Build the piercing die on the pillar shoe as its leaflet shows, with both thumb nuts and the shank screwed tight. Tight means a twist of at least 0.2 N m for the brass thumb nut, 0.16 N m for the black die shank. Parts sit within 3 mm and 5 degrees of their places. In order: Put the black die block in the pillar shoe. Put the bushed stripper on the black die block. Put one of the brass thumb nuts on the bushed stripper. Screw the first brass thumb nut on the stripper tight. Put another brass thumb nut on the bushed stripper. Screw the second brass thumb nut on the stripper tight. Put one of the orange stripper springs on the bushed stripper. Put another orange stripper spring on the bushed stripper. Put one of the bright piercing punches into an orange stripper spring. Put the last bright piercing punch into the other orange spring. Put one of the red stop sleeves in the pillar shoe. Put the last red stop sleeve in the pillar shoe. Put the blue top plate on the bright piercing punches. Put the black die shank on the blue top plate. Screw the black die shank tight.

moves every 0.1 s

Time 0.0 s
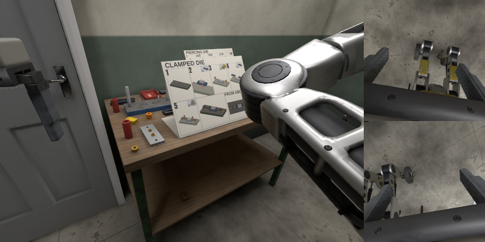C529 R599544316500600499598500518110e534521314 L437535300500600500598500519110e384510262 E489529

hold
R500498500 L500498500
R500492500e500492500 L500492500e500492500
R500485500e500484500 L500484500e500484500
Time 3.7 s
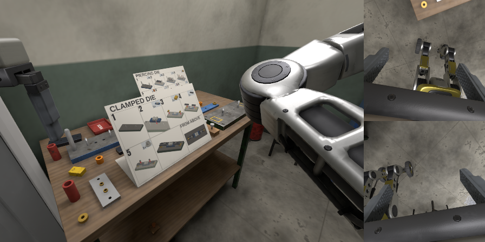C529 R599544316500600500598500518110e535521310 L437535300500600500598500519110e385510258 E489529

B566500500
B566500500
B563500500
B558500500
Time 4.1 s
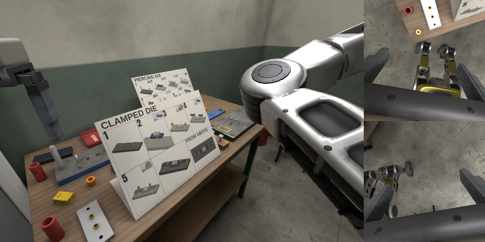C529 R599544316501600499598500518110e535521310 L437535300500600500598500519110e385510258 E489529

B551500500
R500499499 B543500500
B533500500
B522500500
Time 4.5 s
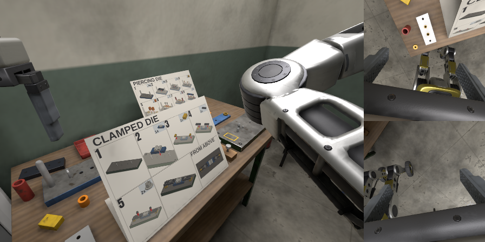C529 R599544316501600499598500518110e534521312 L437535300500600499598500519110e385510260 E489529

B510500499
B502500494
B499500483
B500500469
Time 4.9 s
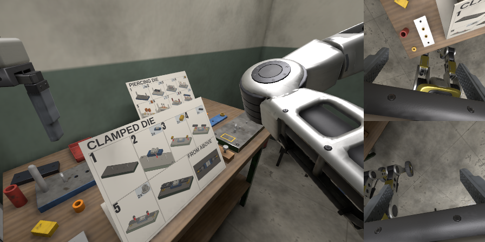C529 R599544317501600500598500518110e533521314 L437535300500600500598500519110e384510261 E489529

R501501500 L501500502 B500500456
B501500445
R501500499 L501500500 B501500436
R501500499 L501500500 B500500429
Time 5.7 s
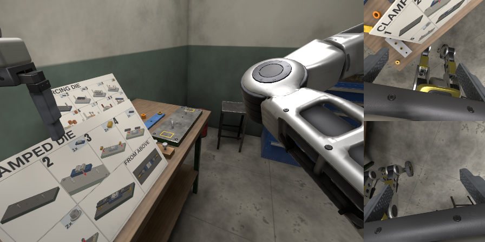C529 R599544316500600500598500518110e532521314 L437535300500600499598500519110e384510259 E489529

B500500442
B500500452
B500500464
R499500501 L499500499 B500500478
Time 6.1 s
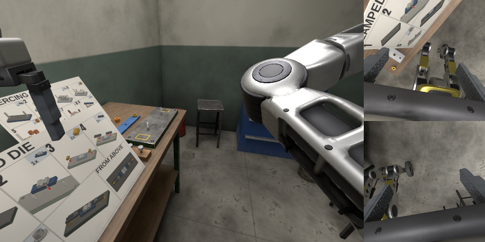C529 R599544316500600500598500518110e533521314 L437535300500600500598500519110e384510261 E489529

B500500491
R498499501
hold
R500500500
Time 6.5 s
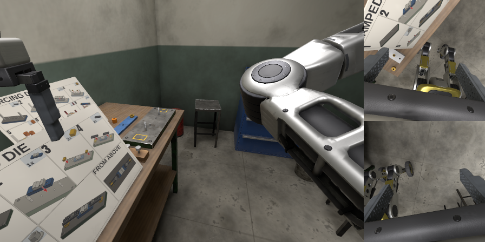C529 R598544316500600499598500518110e534521314 L437535300500600500598500519110e384510262 E489529

L500500500
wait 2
E503500
E518502
E546505
E580509
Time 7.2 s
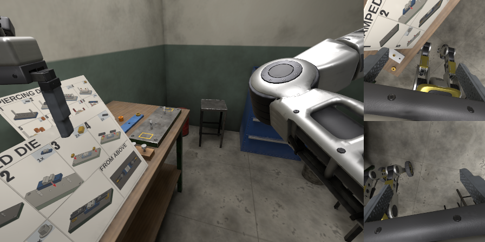C529 R604544309500600499599500511110e539521311 L442535304500600500599500512110e387510269 E493529

E612512
E634515
E644516
E641515
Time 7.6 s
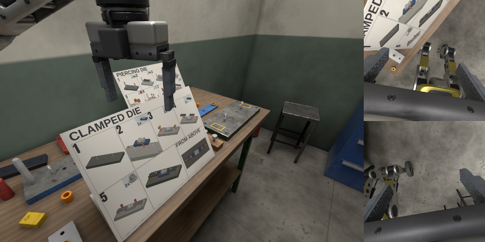C533 R629543246500600499592500460110e574520280 L486534322500600500592500461110e421509319 E523532

E625513
E597510
E562507
hold
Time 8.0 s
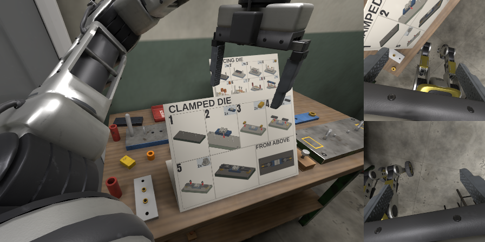C535 R622542186500600499564500423110e588519241 L528533318500600500565500424110e469508345 E549535

hold
hold
hold
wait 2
L497501504500498500468
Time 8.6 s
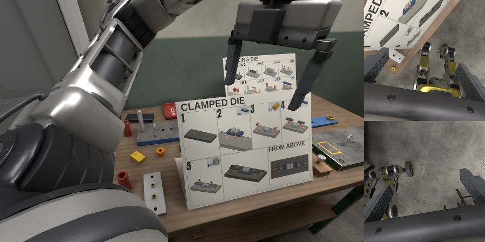C536 R620541180500600499561500420110e588518237 L532532317500600500562500421110e474508346 E552536

L493502509500496500500e487498500
L486503517500492500500e476496500
L481502524500488500500e468496499
L476502531500484500500e463497497
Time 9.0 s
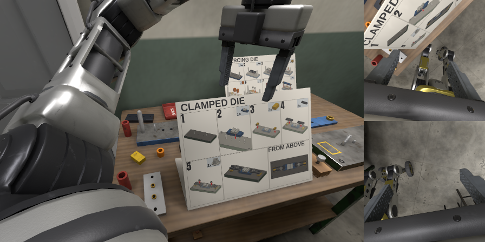C536 R620542180500600499561500420110e588519237 L526534323500600500570500429078e464507346 E552536

L473502536500482500500e461499495
L472502538500482500500e465505497
L472503538500482500500e471512499
L472504538500481500500
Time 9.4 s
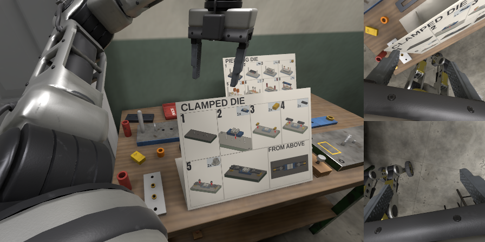C536 R620542180500600499560500420110e588519237 L515535339500600499587499450078e449509345 E552536

L471504538501481501500e476512497
L471503538501482501500e478506495
L472502538501482500500e480502493
L473501538500482500500e483501493
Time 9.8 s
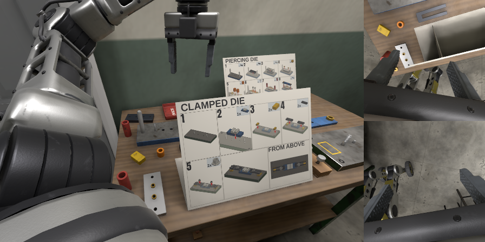C536 R620542180500600499561500420110e588519237 L503536356500600499597500476078e440513343 E552536

L473501538500482500500e486500494
L472502537501482500500e488501495
L471504536501482500500e490502496
L471503537500481501500e494501497
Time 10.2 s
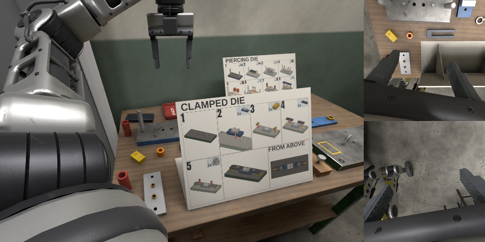C536 R620541180500600499561500420110e588518237 L491537372501600499600499503078e434513341 E552536

L472502537500481501500e498500499
L473502537501482500500
L473502538501482500500
L473502538501482501500
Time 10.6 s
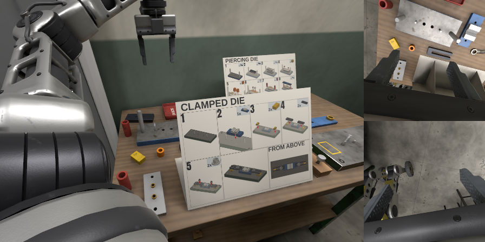C536 R620541180500600499561500420110e588518237 L479538388501600499595499530078e434514341 E552536

L473501537501482501500
L473502536501482500500
L475504535501482500500
L478509532501482501500
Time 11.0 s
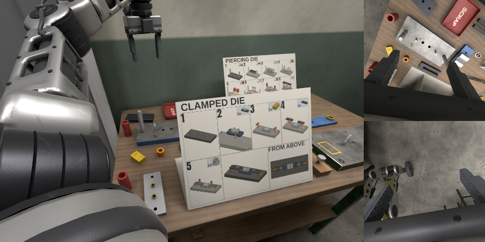C536 R620541180500600499561500420110e588518237 L467539404501600499584500555078e440511343 E552536

L481513528501481501500
L484520524501482500500
L488526521501482500500
L492533515500482500500
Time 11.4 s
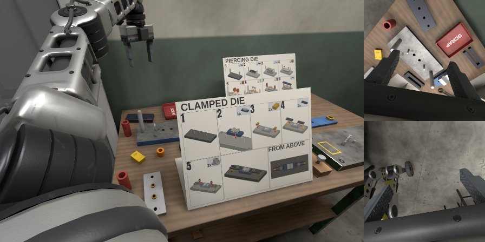C536 R620541180500600499561500420110e588518237 L460548414501600499565500576078e449512346 E552536

L495539509500482500500
L496544504501482500500
L498547502501481500500
L500547501500481500500
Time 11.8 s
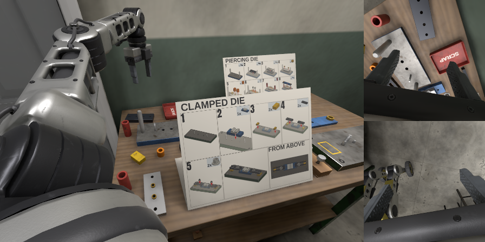C536 R620541180500600499561500420110e588518237 L458566417500600500542500591078e444521347 E552536

L501547501500482500500
L501547501500482500500
L500546501500482500500
L500541501500484500500
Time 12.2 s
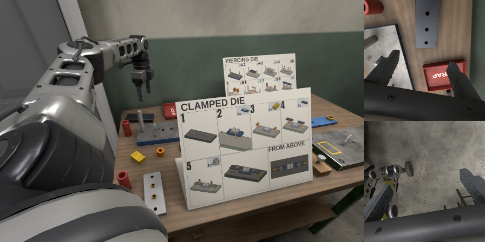C536 R620541180500600499561500420110e588518237 L459586417500600500516500599078e442528347 E552536

L500535500501486500500
L501524500501490499500
L501515499500494499500
L501506500
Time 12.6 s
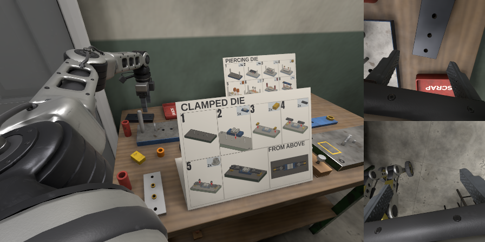C536 R620541180500600499561500420110e588518237 L459598417501600500500500600078e442531348 E552536

hold
hold
hold
L494504500500500500491
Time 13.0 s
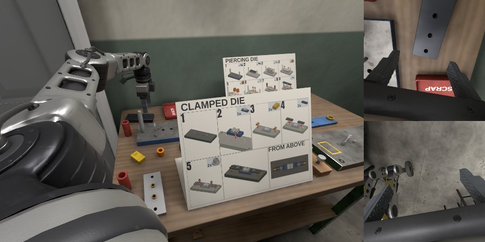C536 R620541180500600499560500420110e588518237 L459598417501600500500500600078e442532348 E552536

L488508501
L478516503
L472523505
L475529504
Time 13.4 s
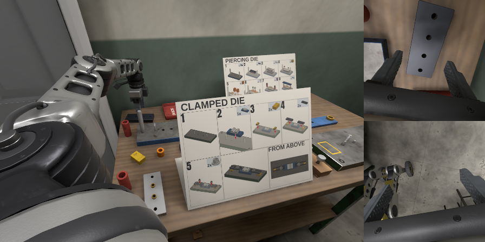C536 R620541180500600499561500420110e588518237 L449606419501600500500500600069e443535348 E552536

L485530502
L494525501
L498517500
L500509500
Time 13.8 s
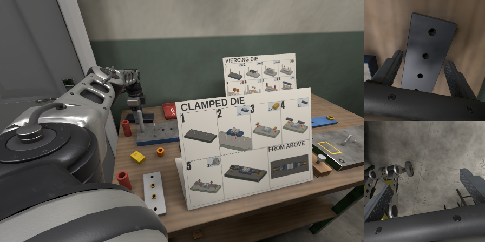C536 R620541180500600499561500420110e588518237 L446616419501600500500500600069e448542349 E552536

hold
L501500500
hold
L500500500500500500460
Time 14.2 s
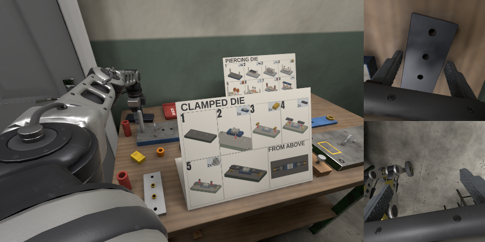C536 R620541180500600499561500420110e588518237 L446616419501600500500500600069e448543349 E552536

L500500500500500500460
L500500500500500500460
L500500501501500500490
L500500501501500500490
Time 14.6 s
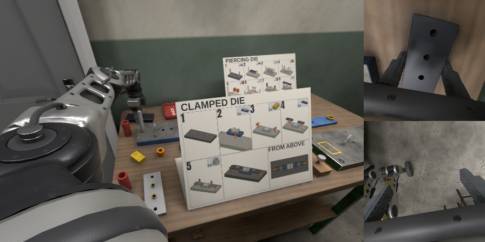C536 R620541180500600499561500420110e588519237 L446616419501600500500500600056e448542349 E552536

L500500501500500500490
hold
hold
hold
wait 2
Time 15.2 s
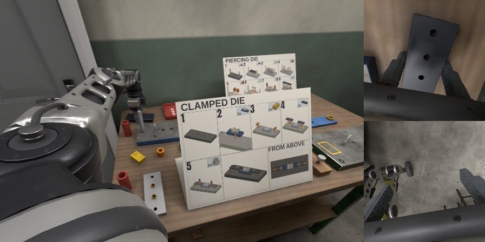C536 R620541180500600499561500420110e588518237 L446616419501600500500500600056e449543349 E552536

L500493500
L500485501
L501471501
L505459499501499500500
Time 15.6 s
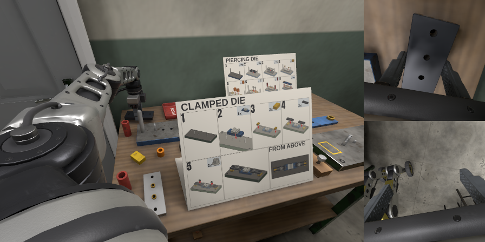C536 R620541180500600499561499420110e588518236 L447611419500600500500500600056e446539348 E552536

L520453498501497500500
L535457498500496500500
L546463501500495499500
L548468503500494499500
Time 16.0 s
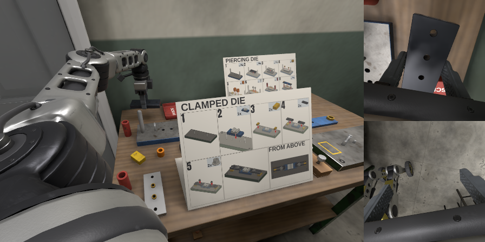C536 R620541180500600499561499420110e588518236 L459594419500600500494500600056e444531348 E552536

L549471503500494500500
L548472501500495500500
L545473500500496500500
L538474500501496499500
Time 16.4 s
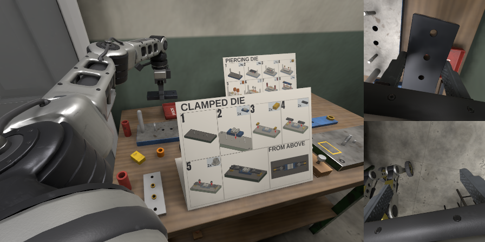C536 R620541180500600499561499420110e588518236 L479584419500600500486500599056e457527350 E552536

L528481501501497499500
L517487501500498500500
L508493500
hold
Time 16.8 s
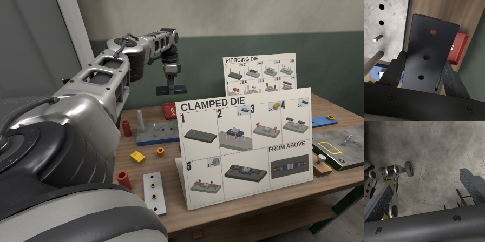C536 R620541180500600499561499420110e588518236 L487579420500600500483500599056e466526351 E552536

hold
hold
hold
hold
L500495498
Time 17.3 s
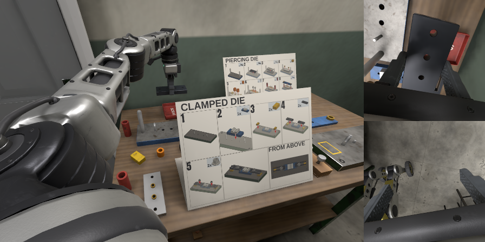C536 R620541180500600499561500420110e588518236 L487579420500600500483500599056e466526351 E552536

hold
hold
hold
L500497495
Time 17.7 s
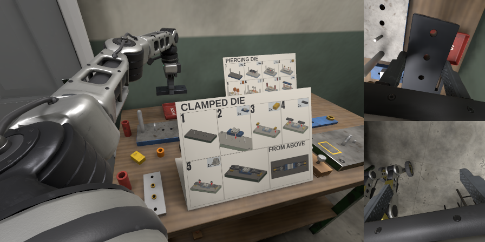C536 R620541180500600499561500420110e588518236 L487579420500600500483500599056e465526351 E552536

L500499488e475495498
L499502478e461494495
L498505469e454498492
L496507460500499499500e450506489
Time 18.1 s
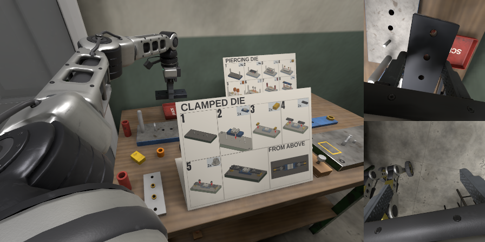C536 R620541180500600499560500420110e588518236 L487581413500600500483500599056e450525349 E552536

L493509455e451512486
L493513456500500499500e458515485
L494517462e468514486
L497521473
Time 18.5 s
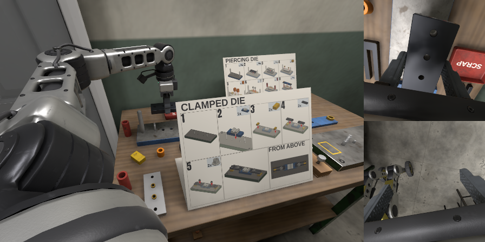C536 R620541180500600499560500420110e588518236 L484589394500600501482499598056e431531343 E552536

L498524484
L499520493
L500512498
L501503500
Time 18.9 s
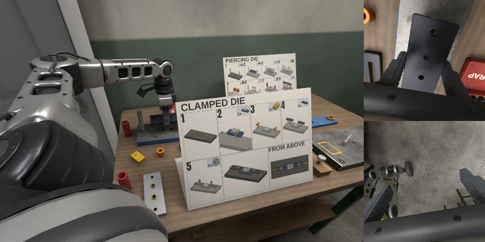C536 R620542180500600499561500420110e588519236 L483598390501600500482500598056e429533342 E552536

hold
hold
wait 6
L500497500
L500498500
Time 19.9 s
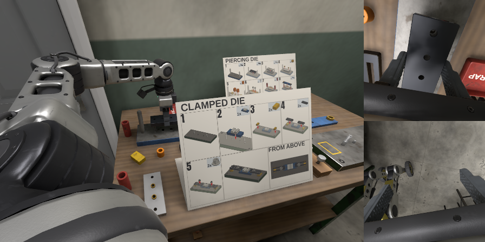C536 R620542180500600499561500420110e588519236 L483599390501600500482500598056e429533342 E552536

L500500499
L500501499
L500501499
L500503500
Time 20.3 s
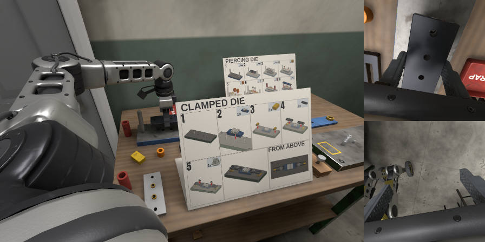C536 R620542180500600499561500420110e588519237 L483600390500600501482499598056e430533342 E552536

hold
L500497500
hold
hold
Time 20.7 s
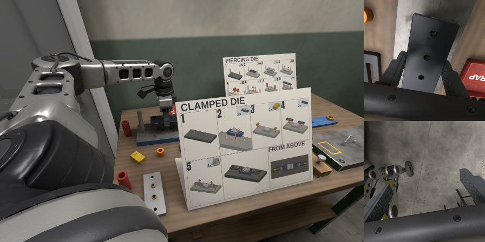C536 R620542180500600499561500420110e588519236 L483600390501600500482500598056e429533342 E552536

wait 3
L500497499
L500499499
L500501499
L500503499
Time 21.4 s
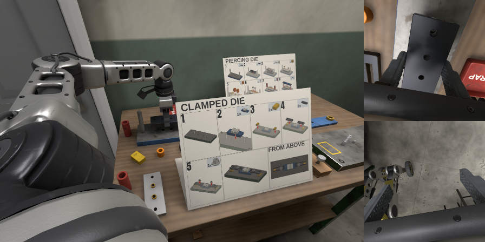C536 R620542180500600499561500420110e588519237 L483600390500600501482499598056e430533342 E552536

L500505499
hold
L500498500500500500500
hold
hold
